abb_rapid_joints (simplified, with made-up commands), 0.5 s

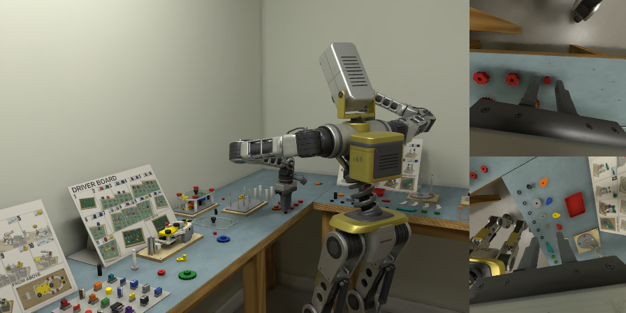R joints 100 75 -71 112 -76 116 18, 353 -352 321, 0 0 -100, 38 -92 0, 33. L joints 79 31 -105 108 -106 74 102, 375 90 28, 0 0 -100, -37 93 0, 29. Torso joints 445. Base. Camera -1186 1163 629, 87 -46 -19, -47 -88 -2
T_ROB_R: MoveAbsJ [99.8,74.8,-70.7,111.5,-76.0,115.6,17.8], v10, fine, tool0;
T_ROB_R: g_MoveTo 32.8;
T_ROB_L: MoveAbsJ [78.9,30.7,-104.8,107.5,-106.0,73.9,102.0], v10, fine, tool0;
T_ROB_L: g_MoveTo 29.0;
Set_torso [445.1];
Set_base [0.0,0.0,0.0];

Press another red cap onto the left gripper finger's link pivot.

T_ROB_L: MoveAbsJ [77.5,30.2,-105.5,106.3,-107.4,72.8,101.8], v30, fine, tool0;
Set_base [0.1,-0.1,0.0];
